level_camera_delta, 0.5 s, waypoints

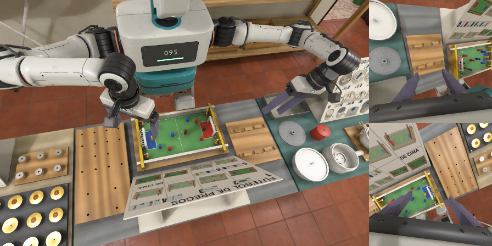R -109 566 269, 1 100 0, -94 0 34, 119. L 401 608 385, -33 94 -8, -92 -34 -22, 76. Base. Camera 747, 7 89 46, 100 -8 0

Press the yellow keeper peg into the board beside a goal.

R492483493500475500509 L500500500
